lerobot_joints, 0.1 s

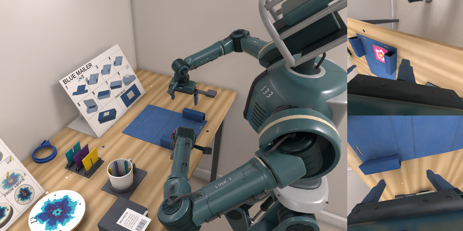R joints 73 64 -90 101 -110 88 -39, 427 -386 82, -6 -25 -97, 98 -20 0, 110. L joints 63 31 -90 116 58 -59 70, 366 -22 75, 13 -47 -87, 31 86 -41, 0. Torso joints 446. Base. Camera 225 749 869, 18 -77 -61, -98 -22 -1
{"right_j1.pos": 73.0, "right_j2.pos": 63.9, "right_j3.pos": -90.0, "right_j4.pos": 100.9, "right_j5.pos": -109.7, "right_j6.pos": 88.2, "right_j7.pos": -38.9, "right_grip.pos": 100, "left_j1.pos": 63.5, "left_j2.pos": 31.2, "left_j3.pos": -89.8, "left_j4.pos": 115.9, "left_j5.pos": 57.9, "left_j6.pos": -59.2, "left_j7.pos": 70.2, "left_grip.pos": 0, "t1.pos": 446.0, "forward.pos": 0.0, "left.pos": 0.0, "turn_left.pos": 0.0}

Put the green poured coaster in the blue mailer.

{"right_j1.pos": 72.6, "right_j2.pos": 67.8, "right_j3.pos": -89.3, "right_j4.pos": 95.1, "right_j5.pos": -109.3, "right_j6.pos": 85.1, "right_j7.pos": -48.6, "right_grip.pos": 100, "left_j1.pos": 63.5, "left_j2.pos": 31.2, "left_j3.pos": -89.9, "left_j4.pos": 115.9, "left_j5.pos": 57.9, "left_j6.pos": -59.3, "left_j7.pos": 70.2, "left_grip.pos": 0, "t1.pos": 446.0, "forward.pos": -0.2, "left.pos": 0.0, "turn_left.pos": 0.0}
